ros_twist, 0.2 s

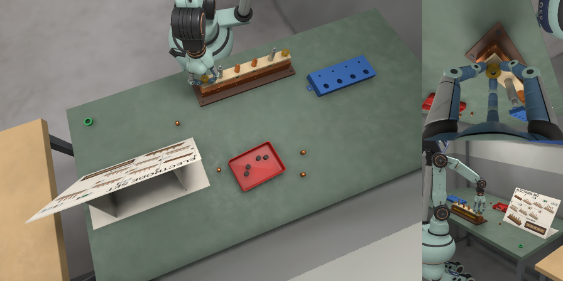R 264 -43 95, -1 11 -99, -49 86 10, 29, tips 0 -21 146, 20 12 147, -19 12 147. Base. Camera 716 -91 760, -30 4 -95, 19 98 -2

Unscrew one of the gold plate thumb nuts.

twist: {linear: {x: 0.000, y: -0.002, z: 0.000}, angular: {x: -0.01, y: 0.00, z: 0.02}}
gripper: {position: 0.033}
thumb: {thumb_x: 0.000, thumb_y: 0.000, thumb_z: 0.000}
index: {index_x: 0.000, index_y: 0.000, index_z: 0.000}
middle: {middle_x: 0.000, middle_y: 0.000, middle_z: 0.000}
cmd_vel: {linear: {x: 0.000, y: 0.000}, angular: {z: 0.00}}
